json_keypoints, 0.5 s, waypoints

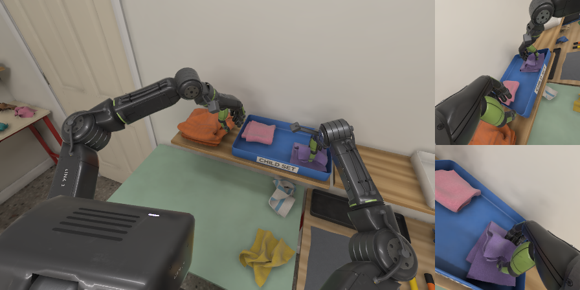R 683 -251 379, 7 0 -100, 100 -1 7, 49, tips 15 15 124, 21 79 125, 4 78 125, -12 79 121, -27 80 109. L 579 28 498, 13 -11 -98, -75 64 -17, 26, tips 15 -27 125, 21 -67 125, 4 -68 125, -13 -67 122, -28 -70 109. Base. Camera 28 -136 923, 69 28 -67, 37 -93 0
{"right": {"points": [673.9, -250.2, 499.2, 648.2, -250.6, 377.0, 717.0, -251.0, 382.0], "thumb": [15.3, 14.6, 124.3], "index": [20.9, 78.8, 125.0], "middle": [3.8, 78.3, 125.4], "ring": [-12.4, 79.3, 121.3], "little": [-27.1, 80.5, 108.9]}, "left": {"points": [562.8, 41.8, 616.1, 561.4, 42.9, 493.9, 595.7, 13.6, 501.9], "thumb": [15.2, -26.7, 124.6], "index": [21.1, -67.5, 125.4], "middle": [3.8, -67.6, 125.1], "ring": [-12.6, -67.4, 121.8], "little": [-27.9, -69.7, 108.9]}, "base": [0.0, 0.0, 0.000]}

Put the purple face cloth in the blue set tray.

{"right": {"points": [669.7, -249.8, 530.3, 647.6, -249.7, 407.5, 715.8, -250.2, 414.3], "thumb": [15.5, 14.7, 124.3], "index": [20.6, 78.5, 124.8], "middle": [3.7, 78.4, 125.3], "little": [-27.0, 80.6, 108.9]}, "left": {"points": [562.7, 41.9, 616.2, 561.2, 43.2, 494.0, 595.7, 13.6, 502.0], "thumb": [15.3, -25.9, 124.8], "middle": [3.8, -66.9, 125.8], "ring": [-12.6, -67.0, 121.5], "little": [-27.9, -69.9, 108.9]}, "base": [0.0, -0.2, 0.000]}
